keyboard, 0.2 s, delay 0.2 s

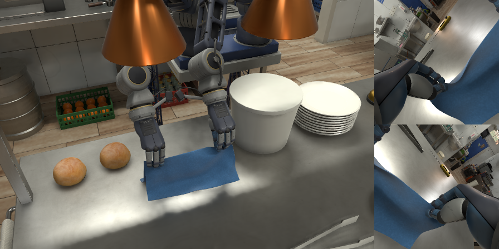R -87 579 593, 3 100 -6, 36 -7 -93, 0, tips 14 32 105, 18 43 106, 3 41 106, -11 38 102. L 70 583 654, 3 100 -7, -36 7 93, 0, tips 16 -33 104, 18 -46 105, 3 -41 105, -10 -39 102. Camera 677, -2 61 79, 100 3 0

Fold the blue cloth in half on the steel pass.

R> d11 r11 s24 k1 q2 l1 L> d8 r12 s18 k2 q2 l1
